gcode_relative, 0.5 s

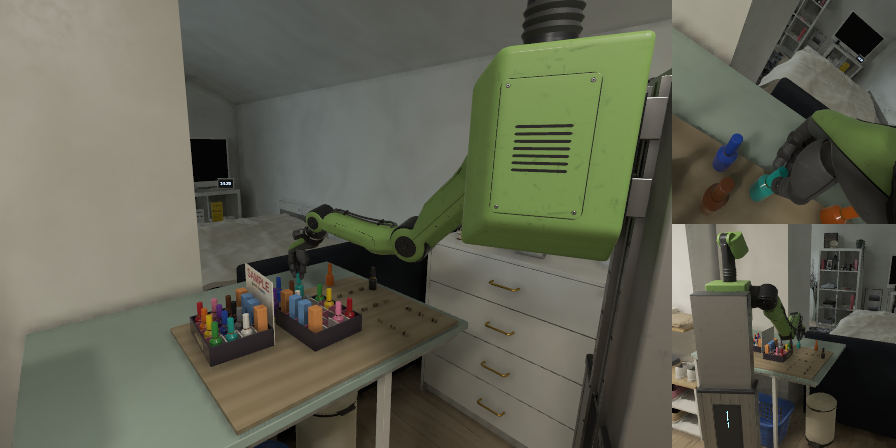R 670 -322 907, 0 0 -100, 91 -41 0, 7, tips 15 36 124, 23 58 125, 6 57 125, -10 40 61. Base. Camera 41 558 1310, 48 -85 -22, -87 -49 0

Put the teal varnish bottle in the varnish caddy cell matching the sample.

G91 G1 X-18.1 Y15.9 Z52.7 A-3.4 B-6.0 C3.8 S0.0
M100 (thumb) -0.6 0.9 0.0
M100 (ring) 0.0 1.0 -3.2
